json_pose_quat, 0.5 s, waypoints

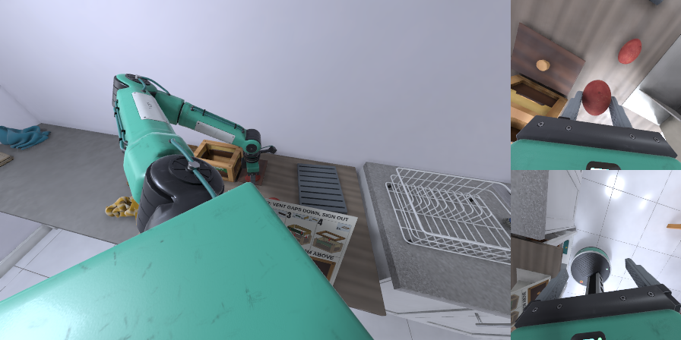R 429 -331 292, 0 0 -100, -34 -94 0, 110. L 349 502 143, 0 1 -100, -43 -90 -1, 51. Base. Head 58 48. Camera 95 67 751, 35 57 -75, 85 -53 0
{"right": {"position": [0.429, -0.331, 0.292], "rotation": [0.000, -0.985, 0.171, 0.001], "gripper": 0.110}, "left": {"position": [0.349, 0.502, 0.143], "rotation": [0.003, -0.976, 0.219, 0.000], "gripper": 0.051}, "base": [0.000, 0.000, 0.000], "head": [1.012, 0.839]}

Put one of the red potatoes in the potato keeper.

{"right": {"position": [0.429, -0.330, 0.293]}, "left": {"position": [0.322, 0.581, 0.170], "rotation": [-0.002, -0.964, 0.267, 0.002], "gripper": 0.046}, "head": [1.011, 0.839]}
